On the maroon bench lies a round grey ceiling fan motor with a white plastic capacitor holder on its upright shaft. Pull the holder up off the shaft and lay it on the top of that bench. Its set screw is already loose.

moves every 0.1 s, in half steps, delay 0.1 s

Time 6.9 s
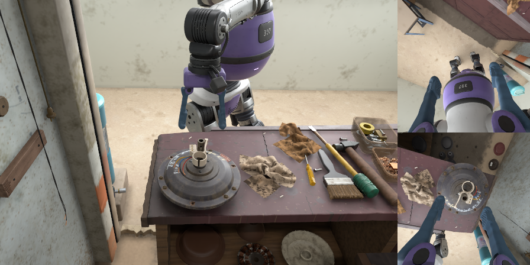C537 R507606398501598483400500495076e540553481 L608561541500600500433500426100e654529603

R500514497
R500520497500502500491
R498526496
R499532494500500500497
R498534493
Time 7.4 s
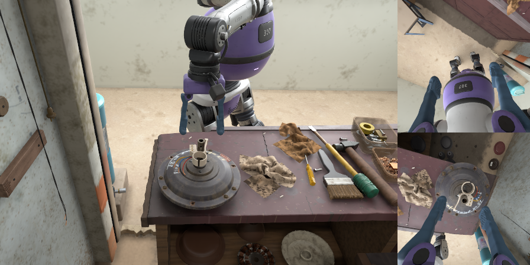C537 R507611397501598483400500496067e540556480 L608561541500600500433500426100e654528603

R498536493
R498536496
R499534494500502500496
R499532494
R498528496
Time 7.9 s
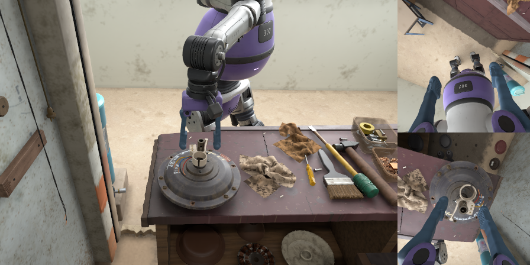C537 R507621396501599483400500497063e538562479 L608561541500600500433500426100e654529603

R498520499
R500514497
R501508498
R500504500500500500503
R500500500500500500503
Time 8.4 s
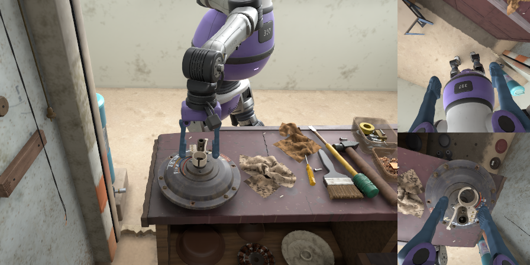C537 R506625395501599483400500497063e537564478 L608561541500600500433500426100e654529603

R500500500500500500503
R500500500500500500496
hold
hold
hold
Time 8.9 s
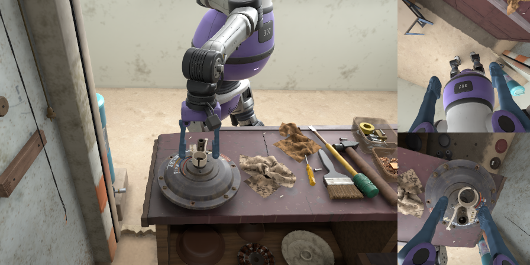C537 R506625395501599483400500497062e537564478 L608561541500600500433500426100e654529603

hold
R500500500500500500460
R500500500500500500460
R500500500500500500460
R502498501500500500490
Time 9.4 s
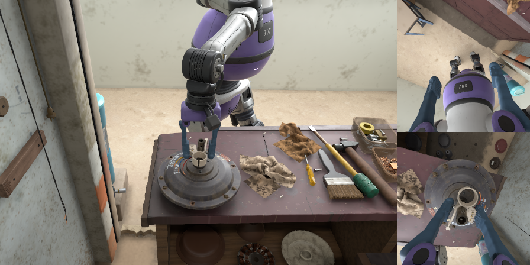C537 R506625395501599483400500497042e537564478 L608561541500600500433500426100e654529603

R500498500500500500490
R501500498500500500490
R500500500
hold
hold
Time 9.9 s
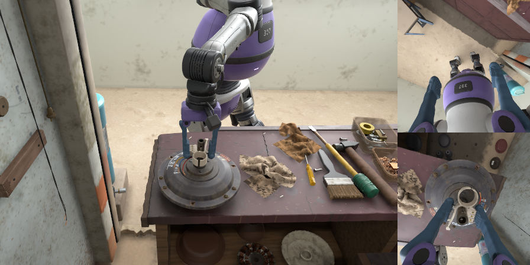C537 R506625395501599483400500497042e537564478 L608561541500600500433500426100e654529603

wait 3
R500498500
R501496498
R501494498
R500490500
R502488501
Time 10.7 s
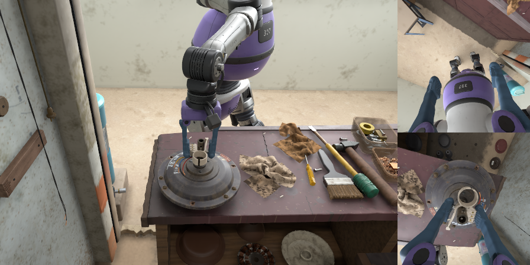C537 R506624395501599483400500497042e537563478 L608561541500600500433500426100e654529603

R502488501
R500488500
R500486500
R502484501
R502484501
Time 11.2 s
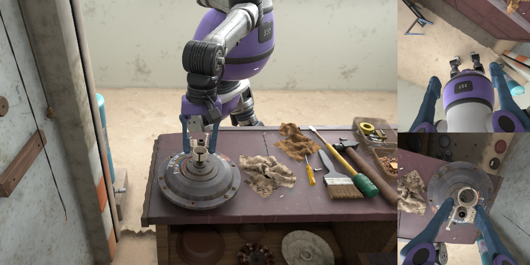C537 R506620395500599483400500497042e537561478 L608561541500600500433500426100e654529603

R503484500
R501484498
R503484500
R502482501
R502482501
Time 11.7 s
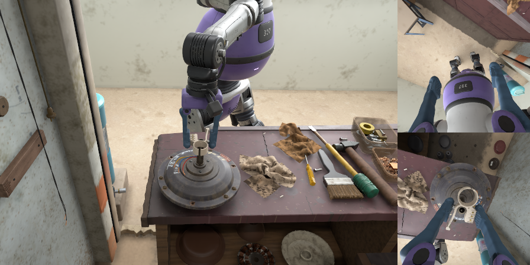C537 R506616395500599483400500497042e537559479 L608561541500600500433500426100e654529603

R502482501
R502484501
R498486499
R498486499
R497486500
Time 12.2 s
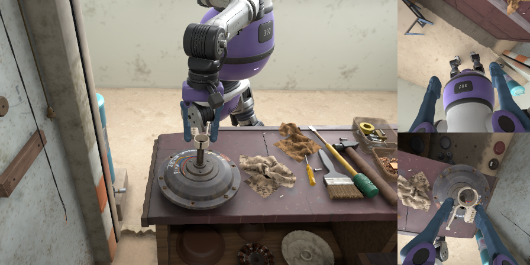C537 R507612395501599483400500497042e537557479 L608561541500600500433500426100e654529603

R500486500
R500488500
R498490499
R498492499
R500494500
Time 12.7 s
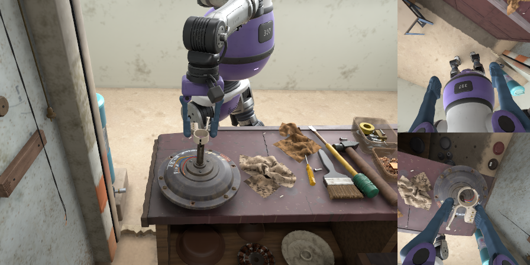C537 R506608395501599483400500497042e536555479 L608561541500600500433500426100e654529603

R500496500
hold
R500498500
hold
hold
hold
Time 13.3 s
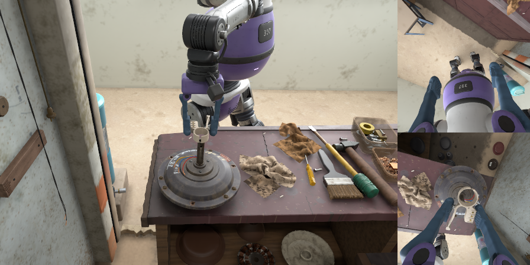C537 R506608395501599483400500497042e536555479 L608561541500600500433500426100e654529603

R503500502
R506500509
R509498519
R511498525502500501500
R515498531
R517500537504500501500
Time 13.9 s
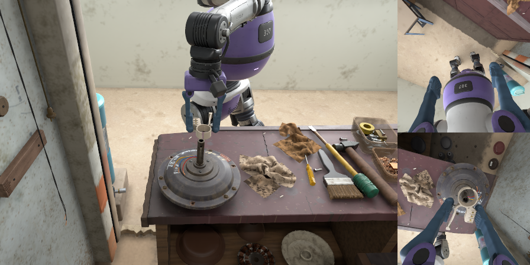C537 R509607400500599483400500497042e544553482 L608561541500600500433500426100e654529603

R521500543
R521500545504500501500
R523502549506500499500
R524506552506500499500e541486528
R522510551504500501500
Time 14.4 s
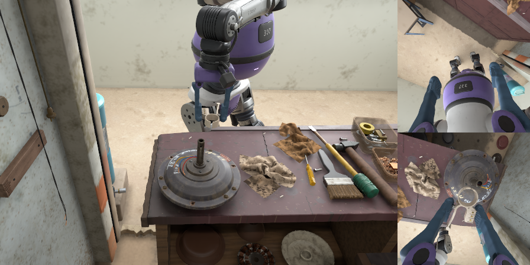C537 R514608412501599486400500497042e557550489 L608561541500600500433500426100e653529603

R523512549506500502500
R524516548507500500500
R523522547
R520526544506500499500
R518530540
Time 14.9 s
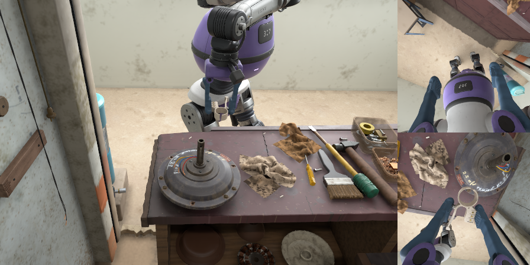C537 R521612425500599490400500497042e567551497 L608561541500600500433500426100e653529603

R517534535506500502500
R515540533506500502500
R515544531506500499500
R511546525506500499500
R509550519
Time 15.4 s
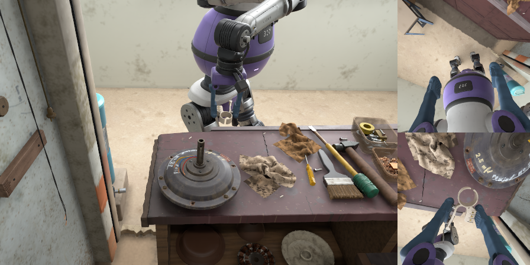C537 R525623435500600495400500497042e573556501 L608561541500600500433500426100e653529603

R507552515503500500500
R506552512503500500500
R506548509504500501500
R504546508
R501544506503500500500
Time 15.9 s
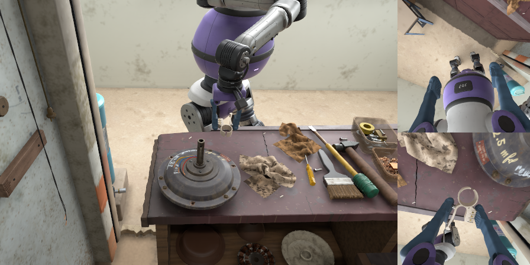C537 R527637438500600499400500497042e574563501 L608561541500600500433500426100e653529603

R500538503
R500530500
R500522500
R500514500
hold
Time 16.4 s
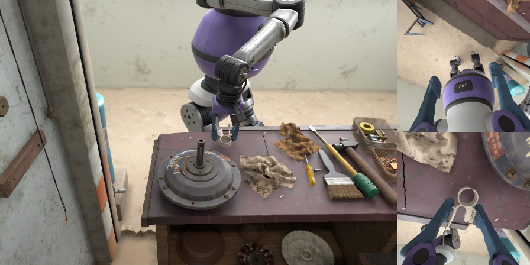C537 R527646439500600500400500497042e574567500 L608561541500600500433500426100e653529603

R500502500
hold
hold
R500502500
R500504500
R500506500
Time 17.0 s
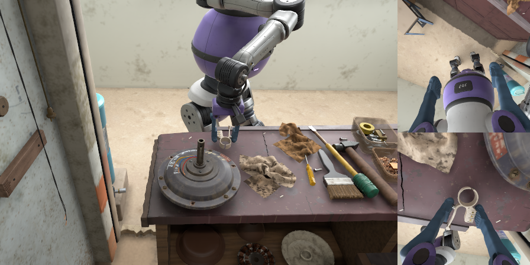C537 R527647439500600500400500497042e574568500 L608561541500600500433500426100e653529603

R498508499
R498510499
R500510500
R502510501
R500510500
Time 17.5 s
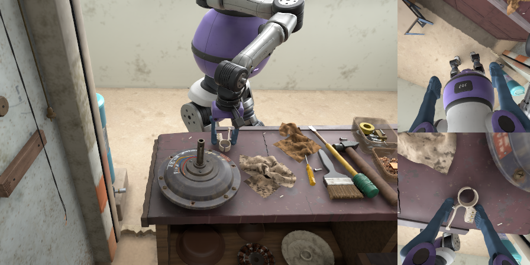C537 R527649439500600500400500497042e573569499 L608561541500600500433500426100e653529603

R500508500
hold
R499502502
hold
hold
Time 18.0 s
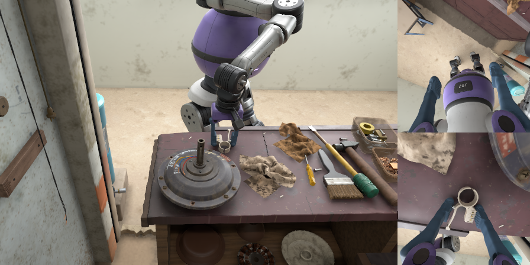C537 R527650439500600500400500497042e573570499 L608561541500600500433500426100e653529603

hold
R500500500502500501515
hold
R500500500500500500506
hold
hold
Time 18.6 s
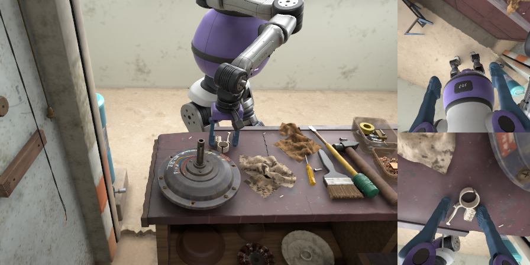C537 R527650439500600500400500497048e573570499 L608561541500600500433500426100e653529603

R500500500500500500508
hold
hold
hold
hold
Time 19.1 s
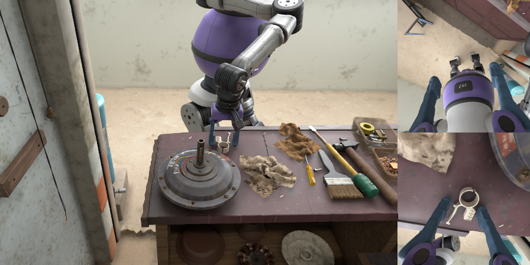C537 R527650439500600500400500497056e573570499 L608561541500600500433500426100e653529603

R500500500500500500510
hold
hold
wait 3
R501494498500500500504
R501484498
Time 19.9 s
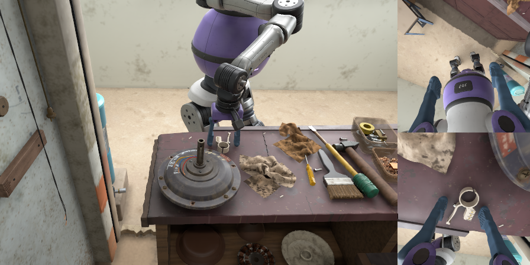C537 R527650439500600500400500497066e573570499 L608561541500600500433500426100e653529603

R502472501
R500460503500500500506
R498448503
R499442504500500500505
R500438507
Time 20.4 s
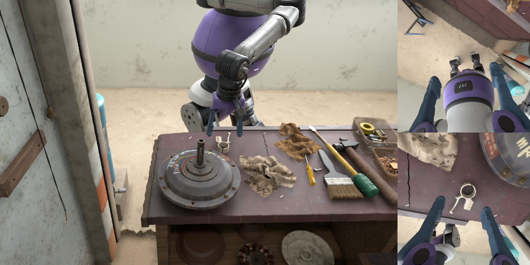C537 R527638440500600500400500497080e575563501 L608561541500600500433500426100e653529603

R499436512500500500506e505458511
R497436515
R495436516503500500505
R496440519
R496446522500500500505
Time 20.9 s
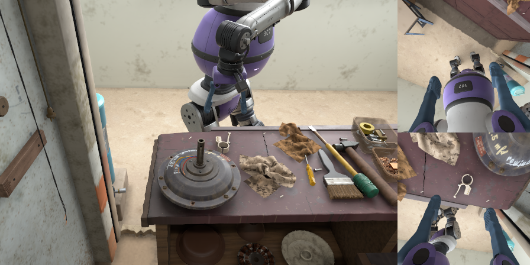C537 R526620444500600500400500497091e576553505 L608561541500600500433500426100e653529603

R497452525
R497456525500500500503
R495466521
R495472516
R498482513
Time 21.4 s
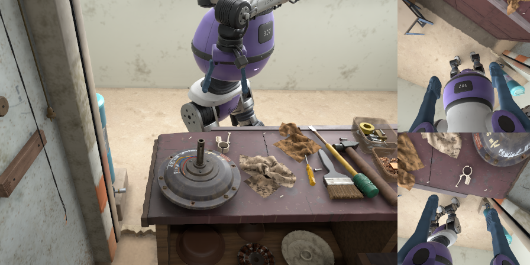C537 R525609450500600499400500497099e578547509 L608561541500600500433500426100e653529603

R498488509
hold
hold
hold
hold
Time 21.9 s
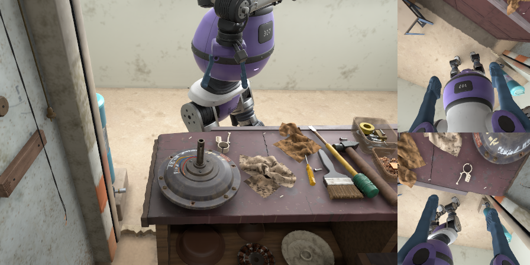C537 R524608451500600500400500497099e578546510 L608561541500600500433500426100e653529603

hold
hold
hold
hold
hold
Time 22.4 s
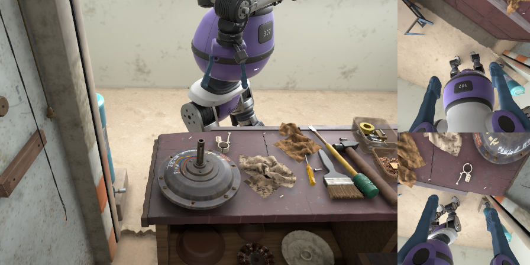C537 R524608451500600500400500497099e578546510 L608561541500600500433500426100e653529603

done
